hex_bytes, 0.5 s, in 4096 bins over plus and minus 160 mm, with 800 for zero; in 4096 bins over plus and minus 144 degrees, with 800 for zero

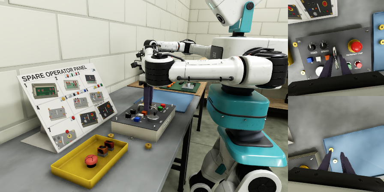R 39 304 1154, 0 100 0, 69 0 73, 37. L 29 323 867, 0 100 0, 38 0 92, 28. Base. Camera 407, 1 30 96, 100 -3 0

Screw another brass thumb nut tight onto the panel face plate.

7F17C681F802803796B697A37126878008007BCBEA800800800
